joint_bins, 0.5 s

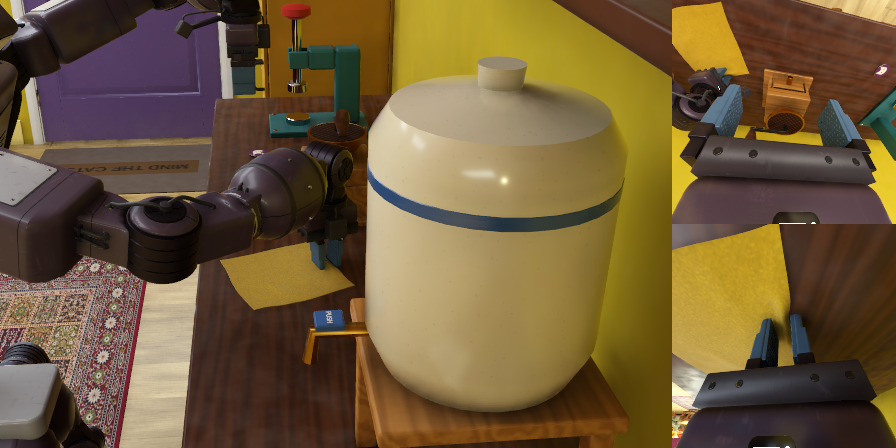R joints 90 38 -62 72 -103 91 -59, 758 -92 913, 0 0 -100, 94 34 0, 19. L joints 120 58 -72 98 -70 98 -111, 628 94 1179, 0 0 -100, 0 100 0, 94. Torso joints 167. Camera 649 -1371 1617, 9 89 -45, 100 -10 0

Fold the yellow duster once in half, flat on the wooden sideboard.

128 128 128 129 127 128 129 26 128 128 128 128 128 128 128 255 128
